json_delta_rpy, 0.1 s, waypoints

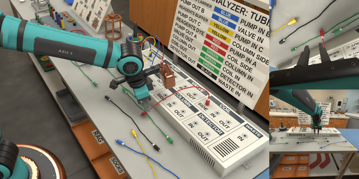R 580 -332 92, 24 -12 -96, 44 90 0, 28. Camera 105 -848 769, 48 59 -65, 78 -63 0

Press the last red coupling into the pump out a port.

{"arm": {"position": {"x": 8.3, "y": 29.4, "z": -14.0}, "rotation": {"roll": 1.7, "pitch": 3.0, "yaw": -7.9}}}
